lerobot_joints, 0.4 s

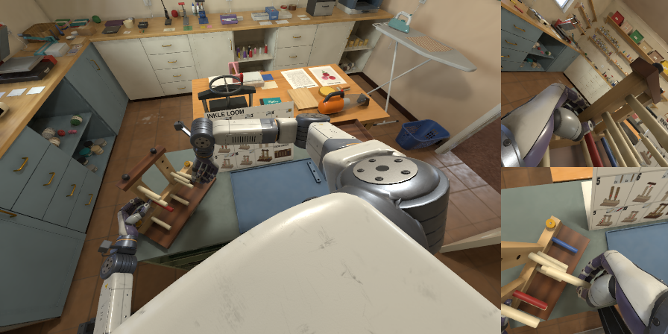R joints 53 38 -69 104 62 -83 131, 495 -80 1049, -13 69 -71, 31 -65 -69, 10, tips 15 36 123, 21 60 125, 5 61 125, -13 56 122, -28 58 109. L joints -1 17 -16 83 -50 17 149, 560 117 995, 40 -91 -11, -92 -40 -2, 16, tips 19 -32 124, 22 -63 127, 4 -63 126, -13 -63 122, -27 -59 108. Torso joints 910. Base. Camera 105 -43 1610, 45 -34 -82, -61 -79 0
{"right_j1.pos": 53.1, "right_j2.pos": 37.8, "right_j3.pos": -69.0, "right_j4.pos": 103.7, "right_j5.pos": 62.1, "right_j6.pos": -83.0, "right_j7.pos": 131.0, "right_grip.pos": 11, "right_thumb_x.pos": 14.8, "right_thumb_y.pos": 35.8, "right_thumb_z.pos": 123.4, "right_index_x.pos": 21.2, "right_index_y.pos": 60.4, "right_index_z.pos": 125.5, "right_middle_x.pos": 4.6, "right_middle_y.pos": 61.5, "right_middle_z.pos": 125.0, "right_ring_x.pos": -12.8, "right_ring_y.pos": 56.0, "right_ring_z.pos": 121.8, "right_little_x.pos": -27.6, "right_little_y.pos": 57.5, "right_little_z.pos": 109.5, "left_j1.pos": -0.6, "left_j2.pos": 17.1, "left_j3.pos": -15.9, "left_j4.pos": 83.2, "left_j5.pos": -49.7, "left_j6.pos": 17.4, "left_j7.pos": 149.2, "left_grip.pos": 17, "left_thumb_x.pos": 18.5, "left_thumb_y.pos": -32.1, "left_thumb_z.pos": 124.4, "left_index_x.pos": 21.6, "left_index_y.pos": -63.1, "left_index_z.pos": 126.8, "left_middle_x.pos": 4.2, "left_middle_y.pos": -63.3, "left_middle_z.pos": 125.8, "left_ring_x.pos": -12.7, "left_ring_y.pos": -62.8, "left_ring_z.pos": 122.2, "left_little_x.pos": -26.8, "left_little_y.pos": -59.0, "left_little_z.pos": 108.4, "t1.pos": 909.8, "forward.pos": 0.0, "left.pos": 0.0, "turn_left.pos": 0.0}

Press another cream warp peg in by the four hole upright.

{"right_j1.pos": 54.0, "right_j2.pos": 33.5, "right_j3.pos": -68.1, "right_j4.pos": 98.0, "right_j5.pos": 61.6, "right_j6.pos": -81.3, "right_j7.pos": 130.4, "right_grip.pos": 0, "right_thumb_x.pos": 17.8, "right_thumb_y.pos": 53.8, "right_thumb_z.pos": 117.4, "right_index_x.pos": 20.4, "right_index_y.pos": 46.3, "right_index_z.pos": 120.4, "right_middle_x.pos": 4.6, "right_middle_y.pos": 55.5, "right_middle_z.pos": 123.0, "right_ring_x.pos": -12.8, "right_ring_y.pos": 56.7, "right_ring_z.pos": 121.9, "right_little_x.pos": -27.5, "right_little_y.pos": 57.5, "right_little_z.pos": 109.5, "left_j1.pos": -0.8, "left_j2.pos": 15.2, "left_j3.pos": -14.5, "left_j4.pos": 81.0, "left_j5.pos": -48.8, "left_j6.pos": 19.8, "left_j7.pos": 148.2, "left_grip.pos": 1, "left_thumb_x.pos": 18.7, "left_thumb_y.pos": -60.6, "left_thumb_z.pos": 112.3, "left_index_x.pos": 20.0, "left_index_y.pos": -41.5, "left_index_z.pos": 118.7, "left_middle_x.pos": 4.9, "left_middle_y.pos": -54.1, "left_middle_z.pos": 122.0, "left_ring_x.pos": -12.3, "left_ring_y.pos": -57.2, "left_ring_z.pos": 120.4, "left_little_x.pos": -27.1, "left_little_y.pos": -59.0, "left_little_z.pos": 108.4, "t1.pos": 909.2, "forward.pos": 0.0, "left.pos": 0.1, "turn_left.pos": 0.0}
